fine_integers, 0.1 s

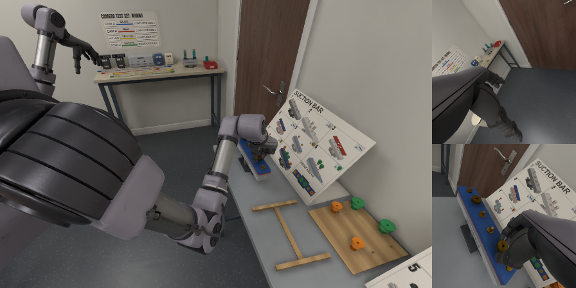R 552 -365 105, -1 -1 -100, 93 -37 -1, 24, tips 14 25 124, 22 66 125, 5 63 125, -12 43 55, -28 40 51. L 592 425 346, 0 0 -100, -100 0 0, 96, tips 15 12 123, 26 -105 124, 5 -106 125, -16 -106 122, -40 -102 103. Base. Camera -51 -409 623, 74 27 -62, 35 -94 1
55180,-36450,10450,-25970,-17666,184,2440,1358,2533,12445,2216,6599,12541,500,6348,12493,-1179,4295,5545,-2766,3974,5093,59241,42537,34606,22208,-22209,5,9600,1501,1198,12309,2592,-10543,12443,500,-10620,12530,-1612,-10634,12168,-3973,-10203,10318,0,0,0

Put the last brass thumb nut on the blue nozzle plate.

55140,-36361,10532,-21026,-23328,23,3707,1416,2057,12446,2303,7171,12551,500,7290,12494,-1177,4032,6220,-2763,3863,5560,59246,42524,34601,22220,-22206,-1,9600,1501,1198,12309,2592,-10543,12443,500,-10620,12530,-1612,-10634,12168,-3972,-10203,10318,0,5,2
